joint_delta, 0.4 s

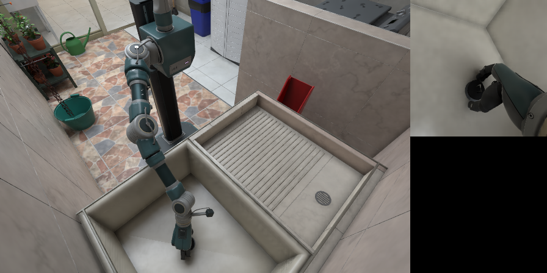R joints 71 34 -116 34 -110 37 -104, 688 -438 17, 0 2 -100, 67 -74 -2, 64, tips 15 7 124, 24 86 125, 7 86 125, -10 41 61, -22 39 56. Torso joints 593. Camera 876 -489 984, -46 40 -79, 66 75 -2

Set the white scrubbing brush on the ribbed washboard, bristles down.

R595603536666563597493501t500499500i500500500m500500500r500498504l500500503
